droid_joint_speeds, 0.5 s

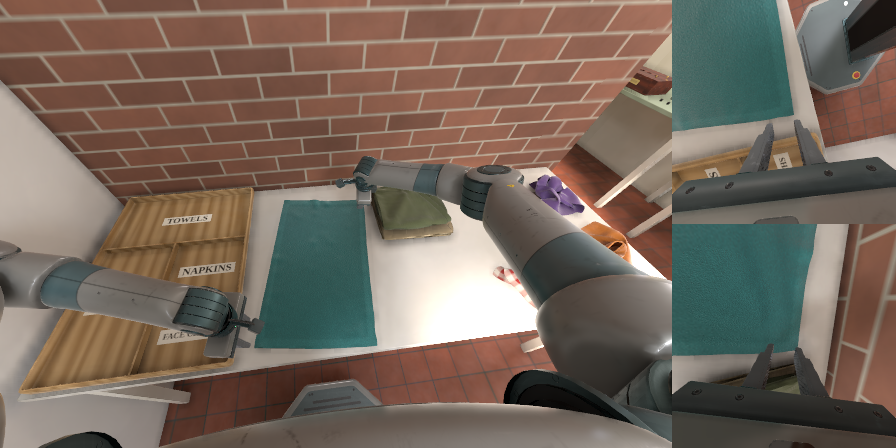R joints 70 21 -96 63 56 -56 -28, 813 -183 865, 41 -5 -91, 91 -12 41, 38. L joints 70 46 -119 140 40 -76 7, 339 210 876, 10 -2 -99, -99 14 -10, 38. Torso joints 851. Base. Head -7 51. Camera 133 -7 1571, 63 -7 -78, -11 -99 0

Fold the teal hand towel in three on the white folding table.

[0.03, 0.27, -0.05, 0.78, -0.05, -0.33, 0.41, 0.68, -0.01, -0.03, 0.02, -0.03, 0.04, 0.01, 0.02, 0.72, -0.001, 0.000, 0.000, 0.000, 0.00, 0.00]
